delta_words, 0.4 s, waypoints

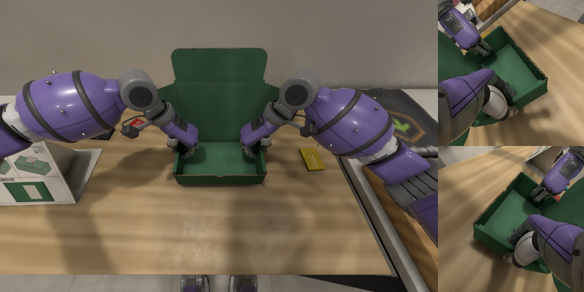R 118 418 268, 27 96 0, -96 27 -1, 5, tips 16 34 124, 24 55 125, 7 55 124, -10 42 56. L -116 416 264, -28 96 0, -96 -28 -1, 5, tips 15 -36 124, 24 -56 125, 5 -56 124, -10 -43 56. Base. Head 0 55. Camera 1260, 0 82 57, 100 0 0

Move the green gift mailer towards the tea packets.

R down 3 near 1 tipaway 0 close 5t502520492i498489496m499493496r500499500 L down 4 tipaway 0 close 5t502479492i498511496m500509495r500500500 B501500500 E501499
